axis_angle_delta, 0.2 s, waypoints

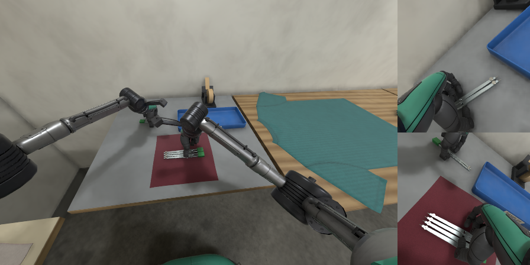R 512 -10 6, -25 9 -96, 97 -2 -25, 12, tips 17 27 107, 17 66 108, 6 43 71, -10 41 63, -22 39 56. L 722 136 -5, 0 0 -100, -99 11 0, 18, tips 17 -23 106, 17 -70 107, 6 -44 74, -10 -40 66, -21 -39 60. Base. Camera 176 -11 432, 71 -11 -69, -12 -99 3

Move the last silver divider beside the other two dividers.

right position: 0.0 0.0 0.0; rotation: 0.24 -0.61 0.75 0.2; thumb: 0.0 0.0 0.0; index: 0.0 0.0 0.0; middle: 0.0 0.1 0.3; ring: 0.0 0.0 0.2; little: 0.0 0.0 0.2
left position: 0.0 0.0 -0.1; rotation: 0.29 0.94 -0.17 0.2; gripper: 1.8; thumb: 0.0 0.0 0.0; index: -0.1 -0.1 0.2; middle: 0.0 0.0 0.0; ring: 0.0 0.0 0.0; little: 0.0 0.0 0.0
base: 0.0 0.0 0.0
